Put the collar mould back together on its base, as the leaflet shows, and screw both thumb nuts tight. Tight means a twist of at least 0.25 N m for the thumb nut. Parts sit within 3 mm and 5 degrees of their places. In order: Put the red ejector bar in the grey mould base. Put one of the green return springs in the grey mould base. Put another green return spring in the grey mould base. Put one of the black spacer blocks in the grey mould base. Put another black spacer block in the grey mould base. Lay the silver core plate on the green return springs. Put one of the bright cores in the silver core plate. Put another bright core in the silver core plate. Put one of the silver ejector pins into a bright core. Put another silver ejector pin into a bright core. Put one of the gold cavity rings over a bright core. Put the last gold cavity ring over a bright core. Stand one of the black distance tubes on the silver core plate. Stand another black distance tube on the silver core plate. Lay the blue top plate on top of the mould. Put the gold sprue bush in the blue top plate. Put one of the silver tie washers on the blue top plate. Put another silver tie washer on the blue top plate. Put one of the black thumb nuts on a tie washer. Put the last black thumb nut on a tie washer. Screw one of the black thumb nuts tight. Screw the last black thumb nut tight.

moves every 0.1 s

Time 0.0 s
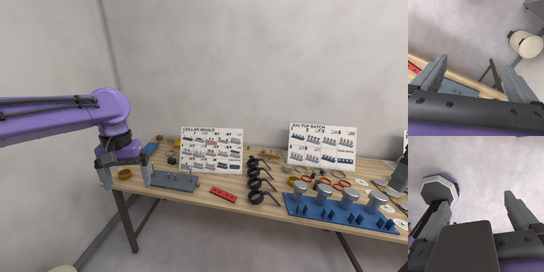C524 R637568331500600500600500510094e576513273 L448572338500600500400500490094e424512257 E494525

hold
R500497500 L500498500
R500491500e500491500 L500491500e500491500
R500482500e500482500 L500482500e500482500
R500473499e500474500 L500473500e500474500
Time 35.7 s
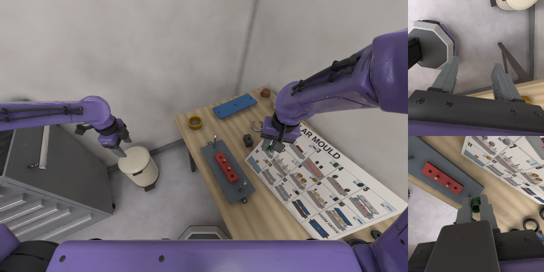C554 R553617326501600500597499475017e546501267 L421633335501600500503500600057e385532275 E500555

R442542506e500515534
R445546505e494521538
R450552504e490526542
R457556504e486532543
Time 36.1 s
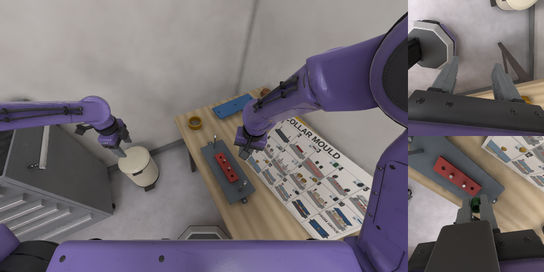C554 R536632328501600500597499475017e545507279 L421633335501600500503500600057e385532275 E500555

R465560502e487537543
R474560501e487539540
R483555500e489537534
R490545499e490532526
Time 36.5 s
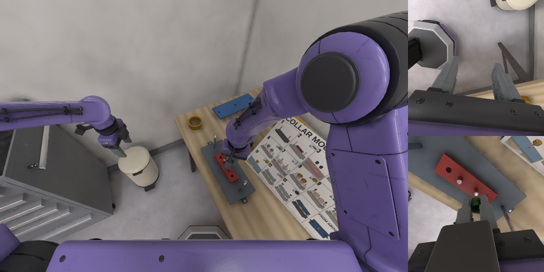C554 R528651329500600500597500475017e540519292 L421633335501600500503500600057e385532275 E500555

R495531499e494523517
R497517499e497513509
hold
hold
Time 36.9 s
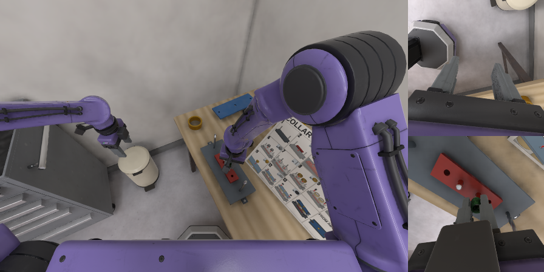C554 R527656329500600500597500475017e538525296 L421633335501600500503500600057e385532275 E500555

R500500499
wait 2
R501501497
R502501495
R503501495
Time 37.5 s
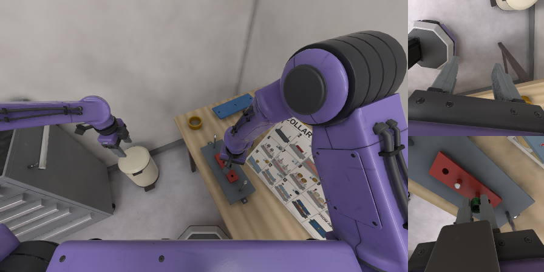C554 R528657328500600500597500475017e539525296 L421633335501600500503500600057e385532275 E500555

hold
hold
R500500500
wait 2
R500501500
R500502500
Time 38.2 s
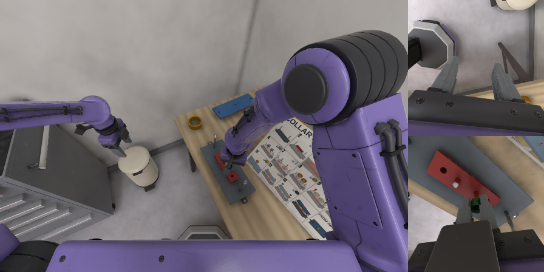C554 R528657327500600500597500475017e539524296 L421633335501600500503500600057e385532275 E500555

R500503500
R500505500
R500506500
R500507500
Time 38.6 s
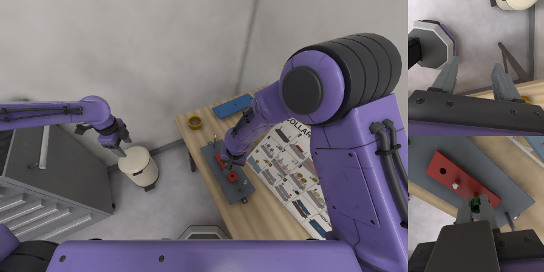C554 R528658327500600500597500475017e538526297 L421633335501600500503500600057e385532275 E500555

R500507500
R500507500
R500507500
R500507499
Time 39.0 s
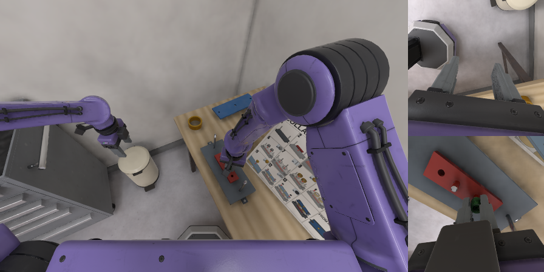C554 R528660327500600500597500475017e538528298 L421633335501600500503500600057e385532275 E500555

R500507499
R500507500
R500507500
R500507500
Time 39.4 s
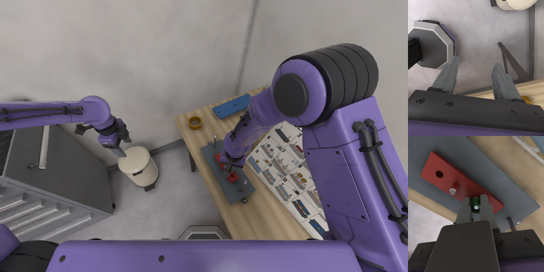C554 R528663327500600500597500475017e538529299 L421633335501600500503500600057e385532275 E500555

R500506499
hold
hold
hold
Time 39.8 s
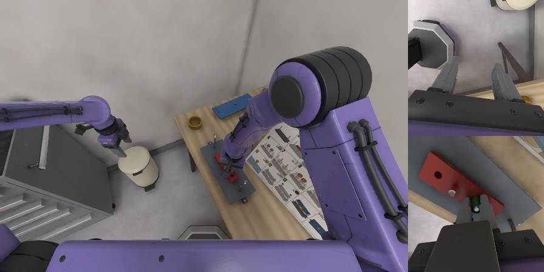C554 R528664327500600500597500475017e537530300 L421633335501600500503500600057e385532275 E500555

R500500500
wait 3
R500500500500500500515
R500500500500500500513
hold
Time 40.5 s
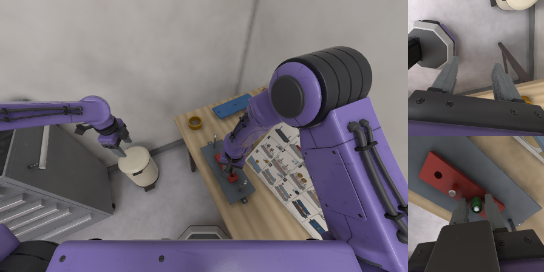C554 R528664327500600500597500475030e537530300 L421633335501600500503500600057e385532275 E500555

hold
R500497500
R501489500
R501480500
R501473500500499500500
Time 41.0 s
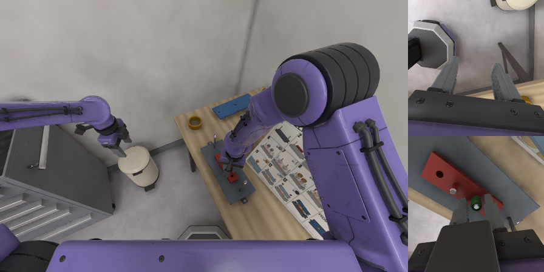C554 R528662327500600500597500475030e538528299 L421633335501600500503500600057e385532275 E500555

R501468500500496500500
R504461499501492500500
R510453500501488500500
R520446500501484499500
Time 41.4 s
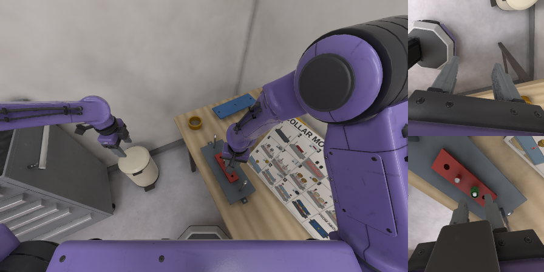C554 R529649327500600501598500482030e541519292 L421633335501600500503500600057e385532275 E500555

R529443500501482499500
R539444500501481499500
R546448499501480500500
R551452499501480500500
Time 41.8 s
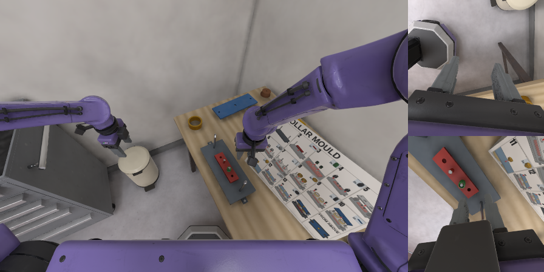C554 R538633328500600503600500500030e554506281 L421633335501600500503500600057e385532275 E500555

R555456498501480500500
R558460498501480500500
R555466496501482500500
R544476497501485500500
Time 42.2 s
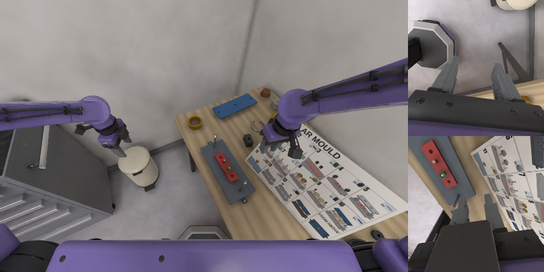C554 R556618327498600505597501523030e573500268 L421633335501600500503500600057e385532275 E500555

R533484497500490499500
R524490496499492499500e505497488
R521491496499494499500e462492494
R520490497500494500500e435491497
